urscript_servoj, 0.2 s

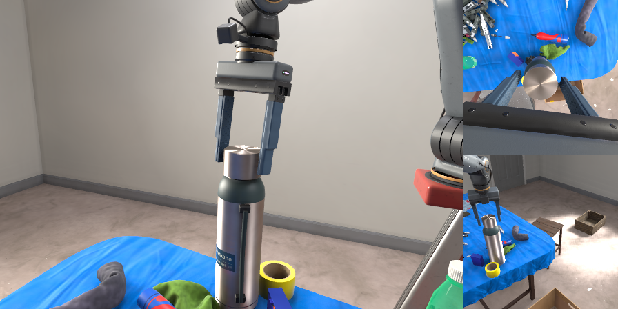R joints -39 16 97 3 60 -29, 511 381 282, 5 10 -99, 92 -39 1, 88. Torso joints 555. Camera 351 898 428, 32 -92 -24, -94 -33 4
servoj([-0.6864, 0.2874, 1.7011, 0.0514, 1.0544, -0.5034])
rq_move(80)
set_torso([0.555])

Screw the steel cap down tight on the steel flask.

servoj([-0.7025, 0.3478, 1.6140, 0.0097, 1.1808, -0.9396])
